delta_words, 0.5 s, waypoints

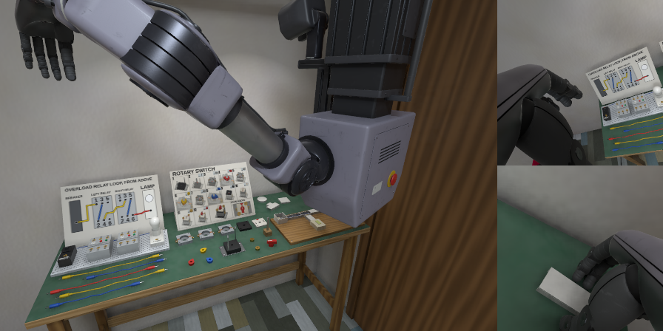R 393 730 1432, 0 100 -1, -11 1 99, 42, tips 15 18 125, 23 76 126, 5 76 126, -11 40 66, -27 38 59. L -380 7 551, 0 100 0, 66 0 -75, 96, tips 15 12 123, 26 -105 124, 5 -106 125, -16 -106 122, -40 -102 103. Base. Camera 746, 0 35 94, 100 -1 0

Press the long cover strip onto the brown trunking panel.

R down 1 away 1 close 10t500505500i500495500m500495500r500500500l500500500 B500500500
